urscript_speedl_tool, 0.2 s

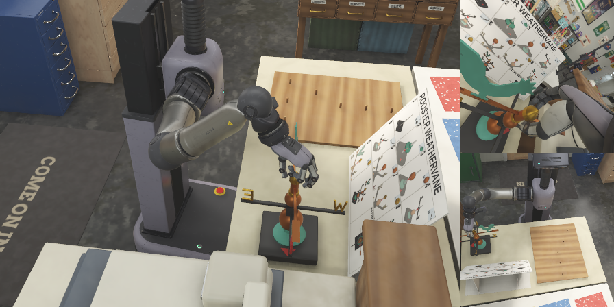R 137 779 772, 0 100 0, 89 0 -46, 37, tips 13 14 104, 20 64 105, 5 64 105, -8 34 55. Base. Camera 1799, -1 67 74, 100 1 0

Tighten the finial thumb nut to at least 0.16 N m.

speedl(in_tool([0.003, 0.001, 0.002, -0.01, -0.01, -0.65]), a=5)
rq_move(139)
set_thumb([0.000, 0.000, 0.000])
set_index([0.000, -0.005, 0.000])
set_middle([0.000, 0.000, 0.000])
set_ring([0.000, 0.000, 0.000])
set_base([0.000, 0.000, 0.00])
